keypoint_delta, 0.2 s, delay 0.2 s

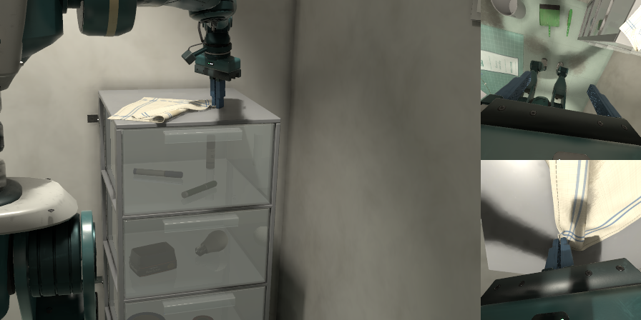R -43 334 1566, 3 99 15, -78 -7 62, 3. L -426 96 1192, 0 100 0, 95 0 31, 110. Camera 564, 1 29 96, 100 -4 0

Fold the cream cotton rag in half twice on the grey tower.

R483473503516499501507501503 L500500501
